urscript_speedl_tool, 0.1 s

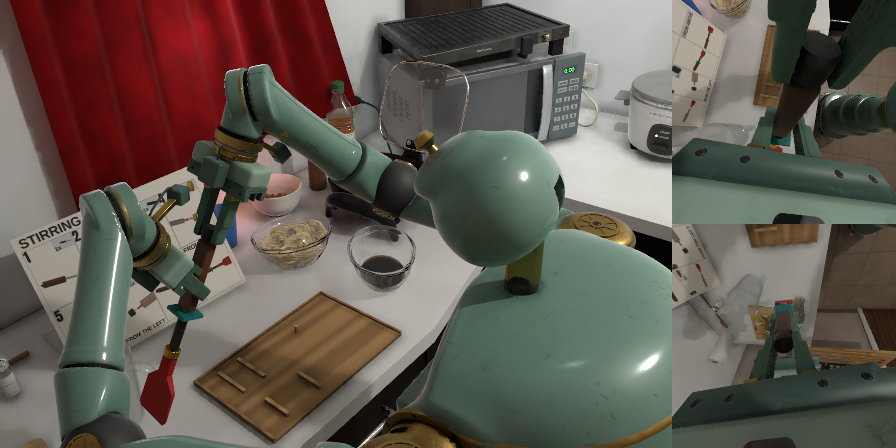R -224 487 824, -41 89 -21, 79 23 -58, 24. L -260 569 807, 24 86 46, 71 17 -69, 26. Base. Camera 1801, -4 51 86, 100 8 0

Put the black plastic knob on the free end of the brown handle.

speedl(in_tool([-0.010, -0.001, 0.007, 0.01, 0.03, 2.05]), a=5) # right
rq_move(255) # right
speedl(in_tool([0.000, 0.000, 0.000, 0.00, 0.00, 0.00]), a=5) # left
rq_move(255) # left
set_base([0.000, 0.000, 0.00])
